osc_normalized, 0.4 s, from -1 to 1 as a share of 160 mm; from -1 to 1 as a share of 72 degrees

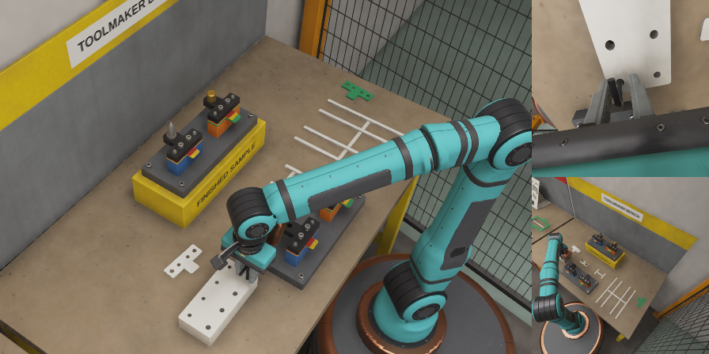R 431 320 61, 0 -1 -100, 99 -15 0, 24. Camera 147 1043 1292, 22 -62 -76, -91 -41 7

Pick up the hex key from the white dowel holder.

[-0.004, -0.006, 0.023, 0.000, 0.000, 0.000, 0.57]
